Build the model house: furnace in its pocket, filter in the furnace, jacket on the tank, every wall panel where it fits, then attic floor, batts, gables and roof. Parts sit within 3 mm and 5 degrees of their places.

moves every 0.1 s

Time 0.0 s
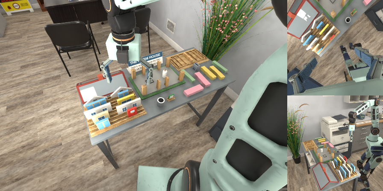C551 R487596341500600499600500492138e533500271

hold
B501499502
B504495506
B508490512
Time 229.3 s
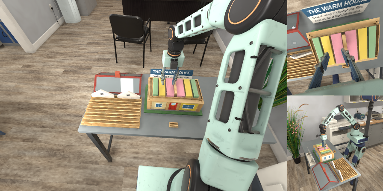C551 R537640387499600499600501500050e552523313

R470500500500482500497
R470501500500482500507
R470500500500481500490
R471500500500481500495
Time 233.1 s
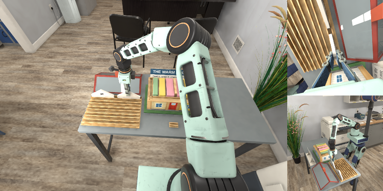C551 R475664387501600500507500600011e530549333

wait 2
R501499501
R501497501
R500495500
R499492500
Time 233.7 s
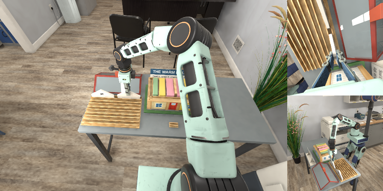C551 R475663387501600500507500600011e530548333

R500489500
R500487500
R500487500
R500484500
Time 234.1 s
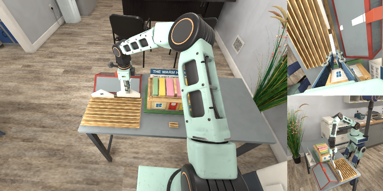C551 R475657387501600500507500600011e531545332

R500478500
R500471499
R501465500499501500500
R501461500499506500500
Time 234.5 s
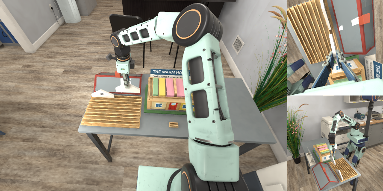C551 R475643387501600500509500600011e532540328

R503458500500511500500
R512463499500515500500
R524471500499518500500
R535484500499518500500e520486488
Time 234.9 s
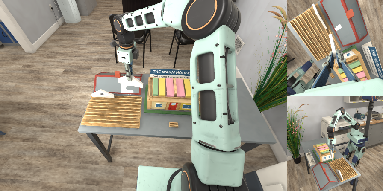C551 R483629387500600500532500595011e535531322

R542494500500518500500
R544499499500518500500
R544499500499518500500
R544500500499518500500
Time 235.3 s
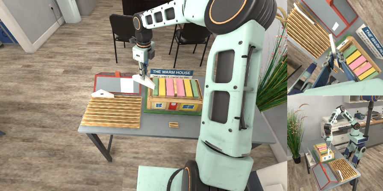C551 R503628387500600499557501582011e544525316

R546501500500518500500
R544500499500518499500
R544500499500518499500
R543500498499518500500
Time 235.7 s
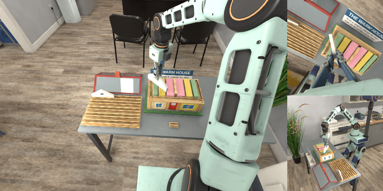C551 R523628387500600499577500564011e551521311

R543499497499518500500e516496490
R543499498500517499500
R544500499500517499500
R544500499500518500500
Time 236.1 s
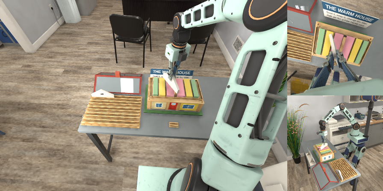C551 R542628386500600499591501541011e557520307

R546499499500519500500
R545499499500518499500
R543499498500518499500
R543499498500518500500
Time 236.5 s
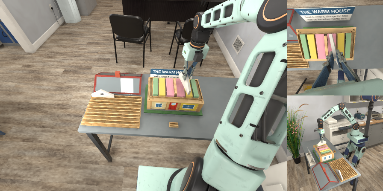C551 R562628384500600499599500513011e562519304

R543499498500517500500
R540500499500514500500
R537500500500511499500e515505499
R531502500500506499500
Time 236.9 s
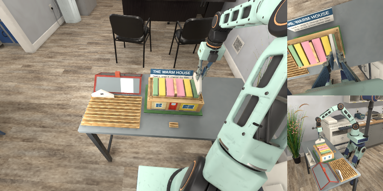C551 R580628384500600499600500494011e568521303

R523506499500502500500
R512508500
R505509500
R501508500
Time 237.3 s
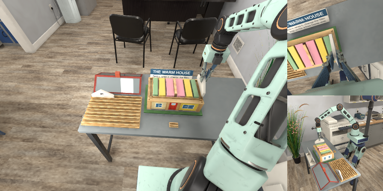C551 R584631384499600499600501493011e571524304

R500506500
R500505500
R500506500
R500506500
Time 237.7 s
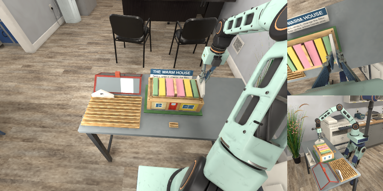C551 R584634384500600499600500493011e571524305

R499505500
hold
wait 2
R500500501
R500501502
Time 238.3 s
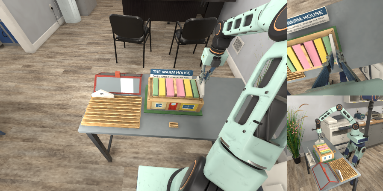C551 R584635384499600499600500493011e572525305

R499502501
R499503500
R500502500
R500502501
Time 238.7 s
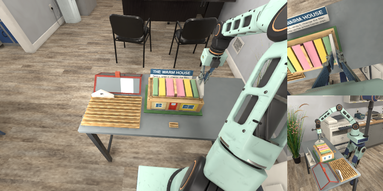C551 R584636384499600499600500493011e572525306

hold
R500501500
hold
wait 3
R501500499
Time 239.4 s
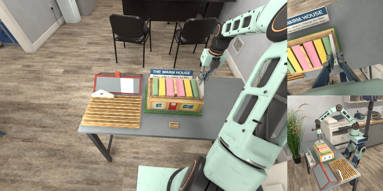C551 R584637384499600499600500493011e572526306

hold
R500501500
hold
R500502500
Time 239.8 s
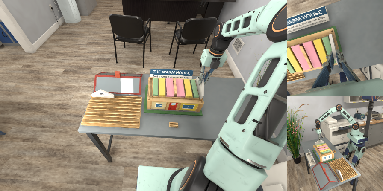C551 R584637384499600499600500493011e572526306

R500503500
R500504500
R500504500
R500503500
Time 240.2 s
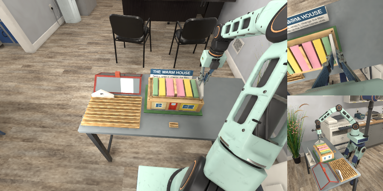C551 R584638384499600499600500493011e572526307

R500503500
R500503500
R500502500
R500501501
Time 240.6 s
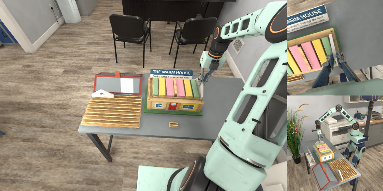C551 R584639384499600499600500493011e572527307

R500501500
hold
hold
hold
R500500500500500501519
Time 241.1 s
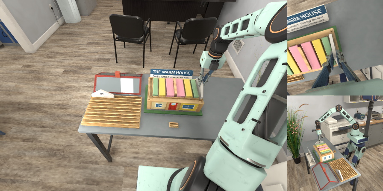C551 R584640384499600499600500493011e572527307

hold
R500500500500500500500
hold
hold
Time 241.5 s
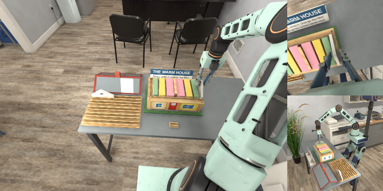C551 R584640384499600499600501493030e572527307

hold
R500493500
R500485500
R500479500
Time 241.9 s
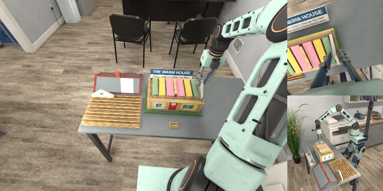C551 R584637384499600499600501493030e572526306

R499476500
R493479500
R485486500500499500500
R474495501500495500500
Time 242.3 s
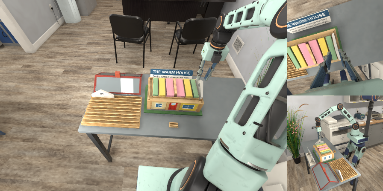C551 R581628384499600500600501494030e569522304

R464502502499490500500
R456505503499486500500
R451506503500485500500
R451505501501485500500
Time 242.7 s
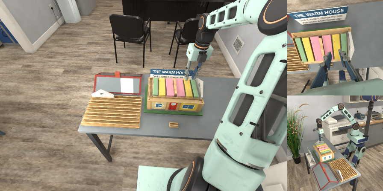C551 R562630386499600499599501513030e563521306

R451504500500485500500e488500505
R451505501500485500500
R451506502500486501500
R450506502500485501500
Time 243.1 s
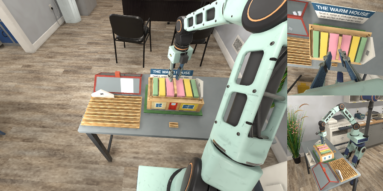C551 R541632386500600499594501534030e557521309

R449505502500485500500
R449505502500485500500
R449505502500485500500
R451505501500486501500
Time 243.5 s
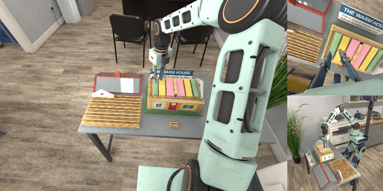C551 R521634387500600499585500553030e549524314

R451504501500485501500
R450503501501485500500e482511513
R449503501501485500500
R450504501500485500500
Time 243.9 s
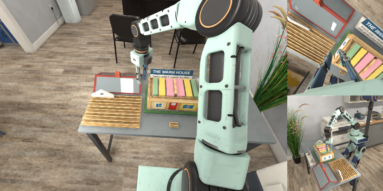C551 R495636388500600499569500573030e540529320

R450504501500485500500
R451505502501486501500
R451506502501486501500
R450506502500485500500
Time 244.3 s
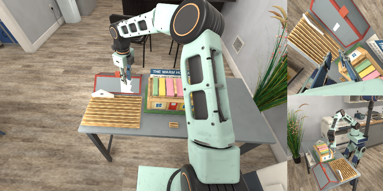C551 R473638389500600499551501586030e528536326

R449505501500485500500
R450505501501485501500
R451506501501485501500
R451507502501485500500
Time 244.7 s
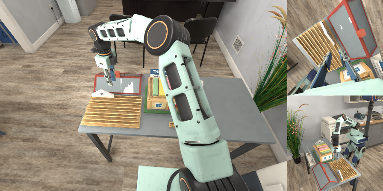C551 R451640389500600499530501595030e513547329

R453511503501485500500
R462522502501486501500
R473533502501488501500
R485537502500492500500
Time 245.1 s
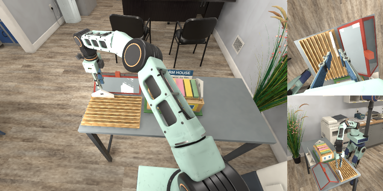C551 R435647390501600499511501599030e498562330

R494535501
R499528501501500501500e503513505
R501519501
R501511500
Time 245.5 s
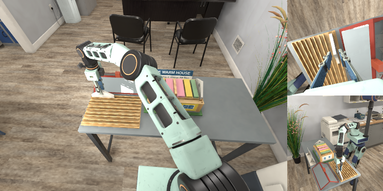C551 R432662390501600499506501600030e496570332

R500505500
R500503500
R500503500
hold
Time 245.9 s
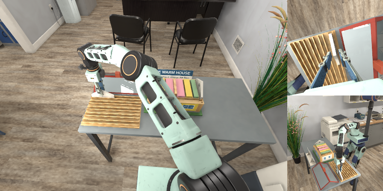C551 R432664390500600500507500600030e496571332

hold
hold
R500500500500500500470
hold
hold
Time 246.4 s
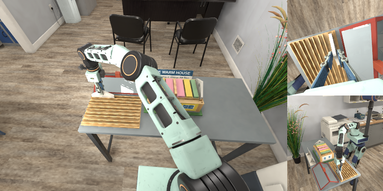C551 R432664390500600500507500600020e496571332

hold
hold
hold
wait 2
R499500499
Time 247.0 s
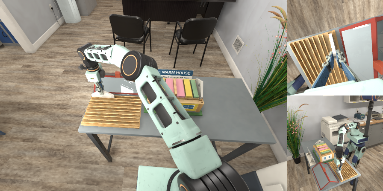C551 R432664390500600500507500600011e496571332

hold
R500498500
R500496500
R500492500
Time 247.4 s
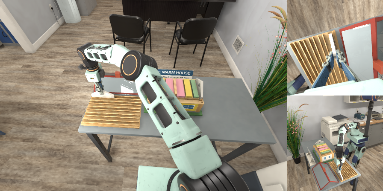C551 R432663390500600500507500600011e496570332

R500489500
R500487500
R500487500
R500484500
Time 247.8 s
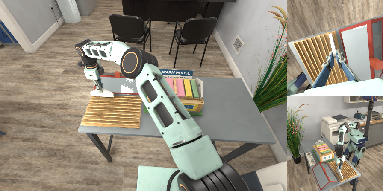C551 R432658390500600500507500600011e497567331

R500479500
R500472500500502500500
R502469500500505500500
R506470500500510500500
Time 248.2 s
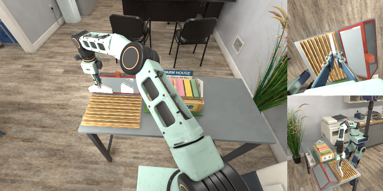C551 R432647390500600500510500599011e498562330

R512475500499515500500
R518480500499518500500
R524485499500518500500
R527491499500517500500
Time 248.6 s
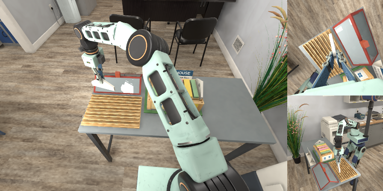C551 R440638390500600500534500594011e504552329

R529495499499518500500
R529497500499518499500e522486499
R528496500500518499500
R526496499500518500500
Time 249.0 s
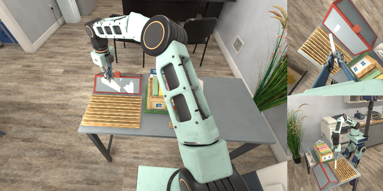C551 R453636390500600500558500581011e514544328

R527497500500518500500
R527497500499517500500
R527496501499517500500
R529496501500518500500
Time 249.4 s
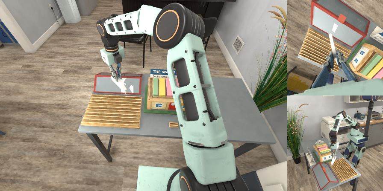C551 R466634390500600500578500562011e521537325

R528496500500518500500
R528497500500518499500
R527498501499518500500
R527497501499518500500
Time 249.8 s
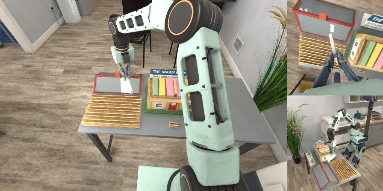C551 R478633390500600500592501538011e527532322

R529496501500518500500
R528495500500517500500
R528496500500517499500
R528497499500518499500
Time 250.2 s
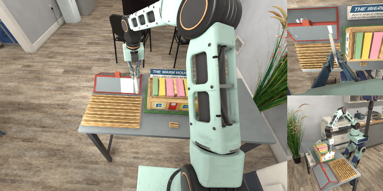C551 R491631390500600500599501512011e532527319

R529497500500517500500e514492493
R530499499500511500500
R532500500499506500500
R528502499
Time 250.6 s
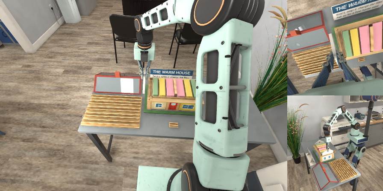C551 R504631389499600500600501494011e538524316

R523504499
R517503500
R512502500
R506503499
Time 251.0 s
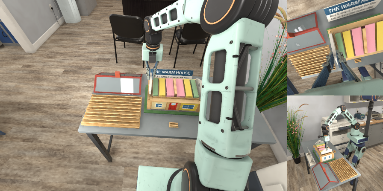C551 R512632389499600499600501494011e541524315

R502504499
R500504500
R500504500501500500500
R500504500
